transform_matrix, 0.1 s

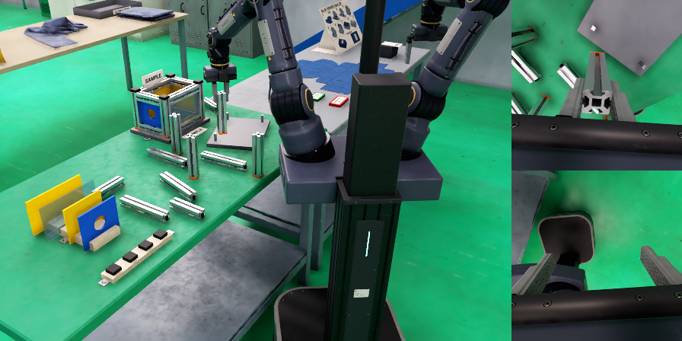R 333 -296 351, 0 0 -100, 0 -100 0, 110. L 361 425 210, 0 0 -100, 29 -96 0, 30. Base. Camera -1400 380 888, 87 -4 -49, -5 -100 0
right matrix: 1.000 0.000 -0.001 0.333 0.000 -1.000 0.000 -0.296 -0.001 0.000 -1.000 0.351; gripper: 0.110
left matrix: 0.957 0.291 -0.005 0.361 0.291 -0.957 0.002 0.425 -0.004 -0.003 -1.000 0.210; gripper: 0.030
base: 0.000 0.000 0.000

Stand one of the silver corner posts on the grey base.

right matrix: 1.000 0.000 -0.001 0.333 0.000 -1.000 0.001 -0.296 -0.001 -0.001 -1.000 0.351
left matrix: 0.985 0.172 -0.005 0.417 0.172 -0.985 0.003 0.420 -0.004 -0.004 -1.000 0.215; gripper: 0.020
